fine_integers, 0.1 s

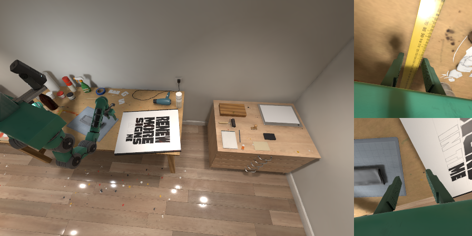R 425 -151 905, 0 0 -100, 15 -99 0, 60. L 238 543 762, 0 0 -100, -35 94 0, 43. Base. Camera -115 -1068 2040, 55 24 -80, 37 -93 -2
42520,-15073,90480,-31285,-2421,31,6019,23771,54337,76156,-5507,30897,-45,4333,0,0,0

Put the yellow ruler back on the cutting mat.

42534,-15123,90501,-31290,-2420,30,6019,23768,54257,75983,-5509,30943,-12,2488,-2,11,1
